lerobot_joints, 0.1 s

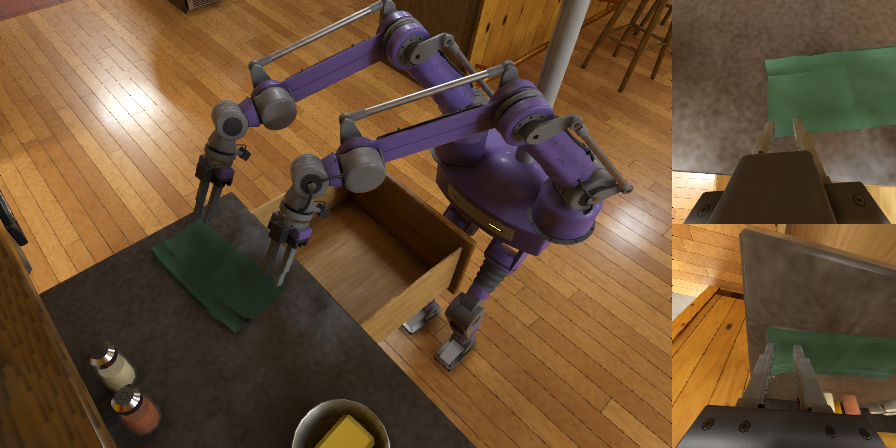R joints 16 35 98 17 55 -29, 681 -335 300, 50 6 -86, -12 99 0, 27. L joints -27 38 96 -23 59 41, 653 -92 301, 50 7 -87, 13 -99 0, 27. Torso joints 281. Camera 919 422 1149, -42 -49 -77, -77 64 1
{"right_j1.pos": 16.4, "right_j2.pos": 35.3, "right_j3.pos": 97.6, "right_j4.pos": 16.5, "right_j5.pos": 54.8, "right_j6.pos": -28.9, "right_grip.pos": 33, "left_j1.pos": -26.9, "left_j2.pos": 38.4, "left_j3.pos": 95.9, "left_j4.pos": -23.2, "left_j5.pos": 58.9, "left_j6.pos": 41.1, "left_grip.pos": 33, "t1.pos": 281.1}

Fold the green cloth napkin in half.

{"right_j1.pos": 16.4, "right_j2.pos": 35.4, "right_j3.pos": 97.5, "right_j4.pos": 16.5, "right_j5.pos": 54.9, "right_j6.pos": -29.1, "right_grip.pos": 33, "left_j1.pos": -26.9, "left_j2.pos": 38.4, "left_j3.pos": 96.0, "left_j4.pos": -23.2, "left_j5.pos": 58.8, "left_j6.pos": 41.3, "left_grip.pos": 33, "t1.pos": 281.1}
